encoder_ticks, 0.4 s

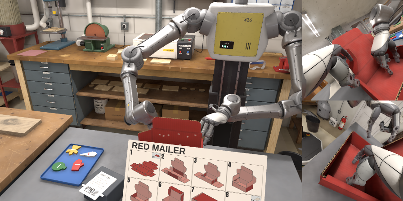R joints 44 53 -74 68 -58 50 86, 564 -242 859, 1 0 -100, -3 100 0, 34, tips 13 16 134, 16 85 136, 7 47 80, -11 43 71. L joints 32 20 -73 94 -37 -49 84, 586 -105 960, 51 -28 -81, -72 37 -58, 46, tips 12 -8 134, 17 -94 136, 6 -47 80, -11 -44 71. Torso joints 880. Base. Camera 1480 -56 1568, -86 -26 -43, -28 96 -1
2544,2647,1210,2825,1388,2611,3023,34,13,16,134,16,85,136,7,47,80,-11,43,71,2417,2274,1216,3118,1632,1495,3006,46,12,-8,134,17,-94,136,6,-47,80,-11,-44,71,880,0,0,2048

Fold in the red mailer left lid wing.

2547,2639,1197,2812,1373,2606,3029,32,13,16,134,17,81,136,7,47,80,-11,43,72,2422,2174,1234,3028,1609,1390,3020,48,11,-8,134,16,-98,136,6,-46,79,-11,-44,70,880,0,0,2048
